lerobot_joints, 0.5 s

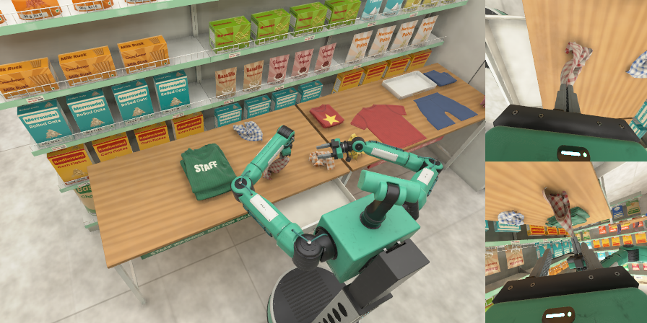R joints 54 68 -58 117 104 -32 -29, 583 -200 1070, 45 79 -41, -87 49 0, 60. L joints 82 15 -76 81 -101 93 144, 660 -9 1041, 9 -11 -99, 98 -17 11, 2. Torso joints 670. Base. Camera -235 720 2359, 56 -30 -77, -43 -90 4
{"right_j1.pos": 53.9, "right_j2.pos": 67.6, "right_j3.pos": -58.5, "right_j4.pos": 117.2, "right_j5.pos": 103.9, "right_j6.pos": -31.8, "right_j7.pos": -29.4, "right_grip.pos": 54, "left_j1.pos": 82.4, "left_j2.pos": 14.9, "left_j3.pos": -75.8, "left_j4.pos": 80.7, "left_j5.pos": -101.4, "left_j6.pos": 92.6, "left_j7.pos": 143.7, "left_grip.pos": 2, "t1.pos": 670.3, "forward.pos": 0.0, "left.pos": 0.0, "turn_left.pos": 0.0}

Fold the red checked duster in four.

{"right_j1.pos": 53.9, "right_j2.pos": 67.6, "right_j3.pos": -58.4, "right_j4.pos": 117.2, "right_j5.pos": 103.9, "right_j6.pos": -31.8, "right_j7.pos": -29.4, "right_grip.pos": 54, "left_j1.pos": 88.5, "left_j2.pos": 16.8, "left_j3.pos": -70.5, "left_j4.pos": 79.1, "left_j5.pos": -97.0, "left_j6.pos": 95.4, "left_j7.pos": 140.4, "left_grip.pos": 3, "t1.pos": 670.3, "forward.pos": -0.1, "left.pos": -0.1, "turn_left.pos": 0.0}
